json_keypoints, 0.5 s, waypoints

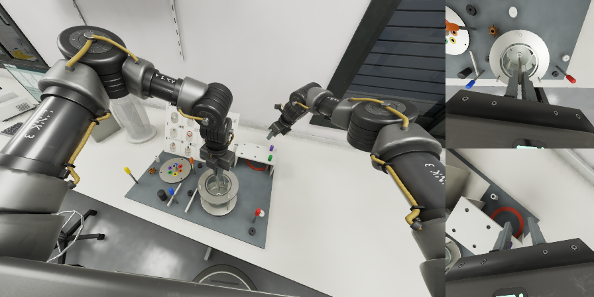R 749 -190 164, 27 22 -94, 62 -78 0, 34. L 450 58 219, 0 0 -100, -42 -91 0, 9. Base. Camera 131 7 681, 69 7 -72, 10 -99 0
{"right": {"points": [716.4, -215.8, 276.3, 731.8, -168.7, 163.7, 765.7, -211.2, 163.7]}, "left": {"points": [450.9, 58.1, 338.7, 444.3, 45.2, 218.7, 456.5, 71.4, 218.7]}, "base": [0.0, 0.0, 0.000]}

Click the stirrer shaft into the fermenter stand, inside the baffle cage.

{"right": {"points": [716.0, -214.9, 276.7, 731.5, -167.9, 164.0, 765.3, -210.3, 164.1]}, "left": {"points": [449.5, 59.8, 306.5, 445.1, 50.2, 186.5, 453.6, 68.7, 186.5]}, "base": [-0.1, 0.0, 0.000]}
